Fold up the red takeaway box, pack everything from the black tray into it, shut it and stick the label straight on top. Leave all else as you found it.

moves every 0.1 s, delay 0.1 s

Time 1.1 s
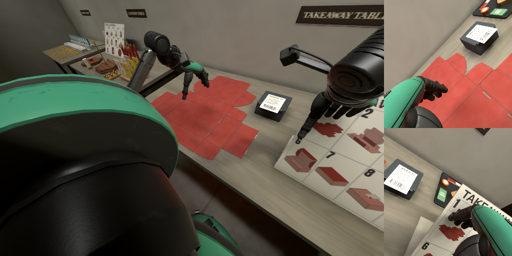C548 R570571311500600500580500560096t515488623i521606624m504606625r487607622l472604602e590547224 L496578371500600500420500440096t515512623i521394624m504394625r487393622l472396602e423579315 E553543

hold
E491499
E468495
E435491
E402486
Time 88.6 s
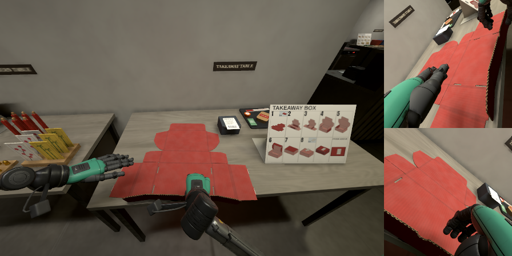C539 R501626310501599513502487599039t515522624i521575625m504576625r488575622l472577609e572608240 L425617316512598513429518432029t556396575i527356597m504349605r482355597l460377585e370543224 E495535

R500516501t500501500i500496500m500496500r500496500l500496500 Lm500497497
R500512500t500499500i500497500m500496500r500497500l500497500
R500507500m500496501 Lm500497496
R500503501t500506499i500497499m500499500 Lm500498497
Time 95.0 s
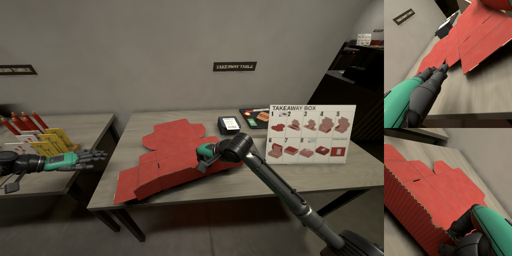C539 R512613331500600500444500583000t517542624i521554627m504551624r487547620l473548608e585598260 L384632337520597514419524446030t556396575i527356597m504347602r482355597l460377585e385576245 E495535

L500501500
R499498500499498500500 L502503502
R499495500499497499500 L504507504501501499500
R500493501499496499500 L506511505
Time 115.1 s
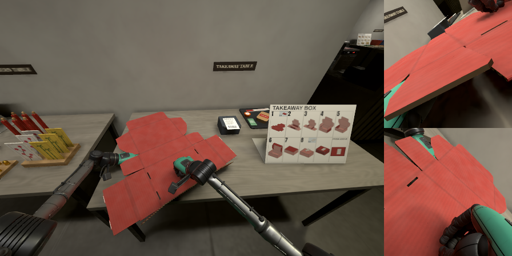C539 R488639336492599511443486581003t515538624i521556625m504556625r487558621l473560610e568606255 L433656362527595517421532447030t556396575i527357597m504347602r482355597l460376585e412587268 E495535

R500509500
R500510499
R501513499
R501514498
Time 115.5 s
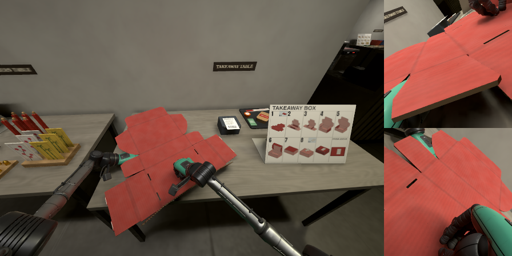C539 R487641337491599512443485581004t514537624i521556625m504556625r487558621l473560610e568606255 L433656362527595517421532447030t556396575i527357597m504347602r482355597l460376585e412587269 E495535

R502514498
hold
Rt501498501
R501513499
Ri501501500
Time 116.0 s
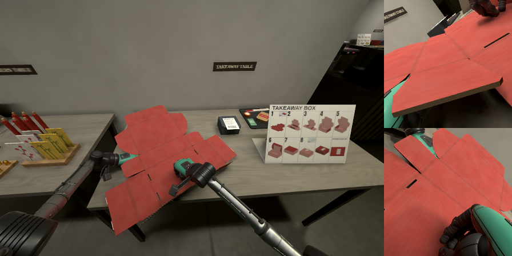C539 R487641337491599512443484581004t514538624i521557625m504556625r487558621l473560610e568606255 L433656362527595517421532448030t556396575i527357597m504347602r482355597l460376585e412587269 E495535

hold
R501514499t501497501 L498497502
R501515499 L496495503
R501516499t501496502 L494492504
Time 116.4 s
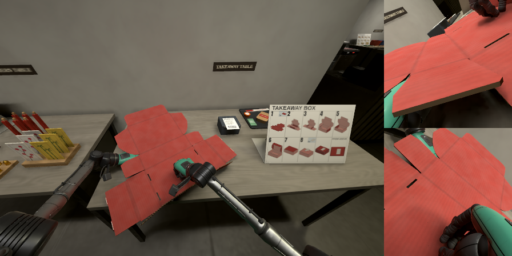C539 R487641337491599512443485581003t515538624i521557625m504557625r487558621l473560610e568606255 L432656363527595517421532448030t556396575i527357597m504347602r482355597l460376585e412587269 E495535

R501516499 L493491504
R501516500t502495502 L493491504
R501517500t502493502i499499500 L492490504499499500500
Rt502491502 L494490503
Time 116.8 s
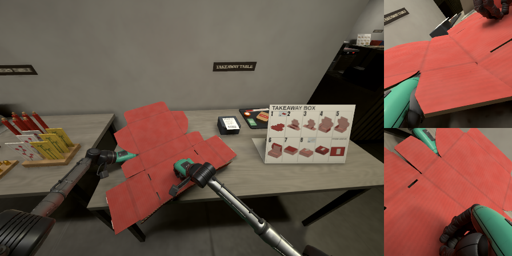C539 R487641337491599512443485581001t514541623i522558625m504557625r487558621l473560610e568606255 L430653364527595517421532448030t556396575i527357597m504347602r482355597l460376585e411586270 E495535

R501517499t502491503 L498492500t499499499
R501517499t502490503 L502492497
R501518499t503489503 L504490495
Rt503488503 L505491493
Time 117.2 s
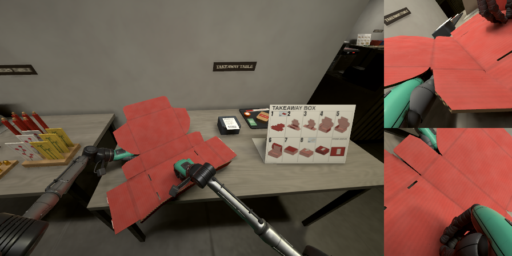C539 R488642337491599512443485581001t514541623i521557625m504557625r487558621l473560610e568606255 L429649363526595517421531447030t554396576i527357597m504347602r482355597l460376585e408586267 E495535

Rt503487503 L506493492t503499497
L505494492
Rt503487504 L506493492t506500497
Rt503486504 L505494492501500501500t506500497
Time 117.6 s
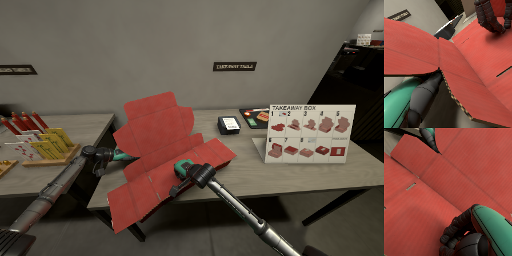C539 R487643337491599512443485581002t515540623i521557625m504557625r487558621l473560610e568606255 L431646360526595517422531446028t550395576i527357597m504347602r482355597l460376585e405588262 E495535

Rt503485504 L505495491501501502500
L505495491501501503500t505500497
Rt503484503 L506495491501501503500t507501497
L506496490501501503500t508502498
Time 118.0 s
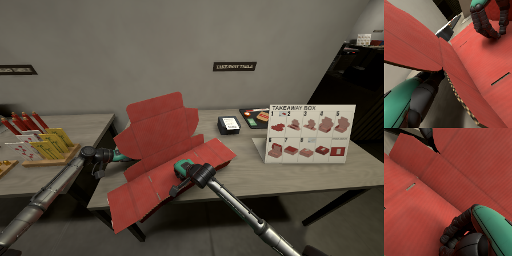C539 R487643337491599512443485581002t515540624i521557625m504557625r487558621l473560610e568606255 L433643357523596518421529447027t551394574i527357597m504347602r482355597l460376585e401589256 E495535

Rt503483503 L506497490501500503500
Rt503483504 L506498490501500504500t509503499
Rt503482504 L506499490502501504500t509503499
L506500489502501504500t509503500
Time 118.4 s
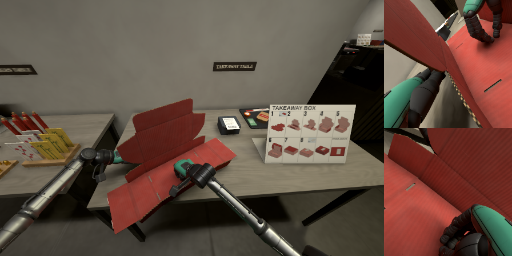C539 R487643337491599512443485581003t515539624i521557625m504557625r487558621l473560610e568606255 L436641352517596520419526447028t554395573i527357597m504347602r482355597l460376585e397589250 E495535

Rt503482504 L506502489501501504500
Rt503481504 L505502490501501503500
L504503493t510504500
L503503496500501501500t508503500e496497497
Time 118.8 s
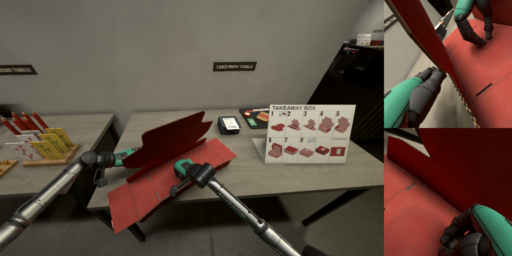C539 R487642338491599513443484581003t515539624i521557625m504557625r487558621l473560610e568606255 L437640349513597522419523447028t553395574i527357597m504347602r482355597l460376585e395588247 E495535

Rt504480503 Lt509503500
L500503499500501501500t508503500
Rt504480503
Rt503479503 Lt510504500
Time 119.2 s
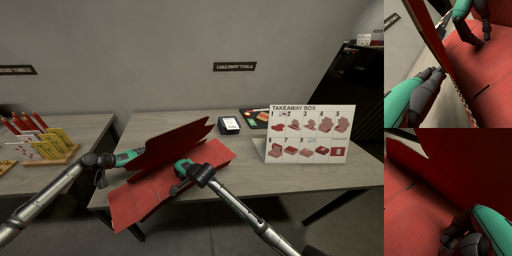C539 R487642338491599513443484581003t515538624i521557625m504557625r487558621l473560610e568606255 L438640348513597522419523447028t553395574i527357597m504347602r482355597l460376585e394587246 E495535

L501504497501502502500
L502505496501502503500
L503505494501502504500t511505500
Rt503479504 L504505492501501505500t511505500
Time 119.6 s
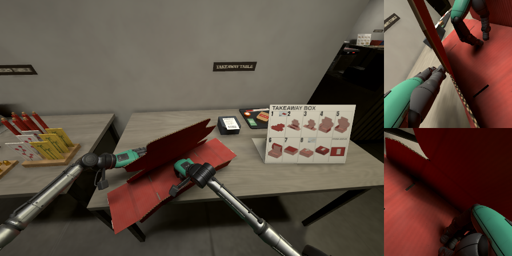C539 R487642338491599513443484581004t515538624i521557625m504557625r487558621l473560610e568606255 L438640347511597523418522447029t554395574i527357597m504347602r482355597l460376585e394587245 E495535

L504507492501501505500
L503506493501501504500t509504500
L503506494501501503500t505502500
Rt502481503 L502507494501501503500
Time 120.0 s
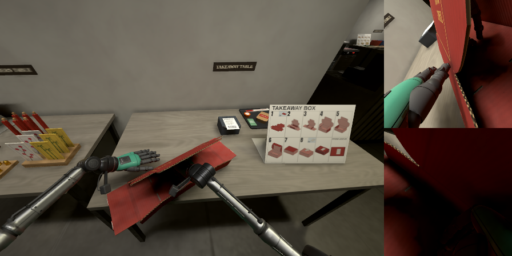C539 R487643338491599512443485581005t516536624i521557625m504557625r487558621l473560610e568606255 L439641344506597525417518448031t560398574i527357597m504347602r482355597l460376585e392587243 E495535

L502507495t506503500
Rt502482503 L502506497500500502500t505503500
hold
Lt506503501
